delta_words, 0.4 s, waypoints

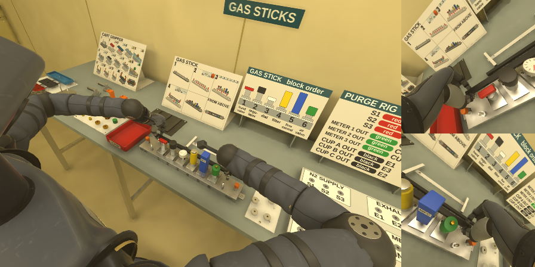R 157 598 464, 1 100 1, 52 -1 85, 2, tips 16 35 124, 16 58 125, 7 45 62, -10 43 56, -22 42 51. L -141 597 648, 1 100 1, -52 1 -85, 1, tips 15 -35 124, 16 -58 125, 6 -45 63, -10 -43 56, -22 -41 51. Base. Camera 1520, 5 66 75, 100 -8 0

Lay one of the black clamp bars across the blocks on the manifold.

R down 7 near 1 tipaway 0 close 1t504520493i503481493m500500500r500500500l500500500 L left 1 down 7 tipaway 0 close 1t503480492i503518492m500500500r500500499l500500500 B500500500
